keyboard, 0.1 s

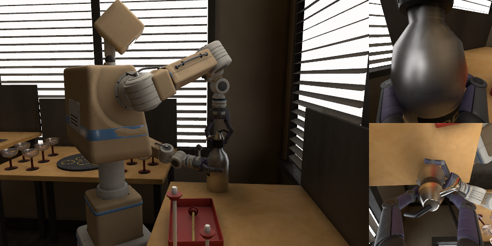R 146 282 1179, 0 100 0, -99 0 17, 42, tips 0 -29 146, 0 30 146. L 172 397 1162, 86 0 -51, -51 0 -86, 65, tips 0 44 145, 0 -38 144. Base. Camera 1286, 0 17 99, 100 1 0

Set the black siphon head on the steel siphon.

R> e12 x15 L> x15
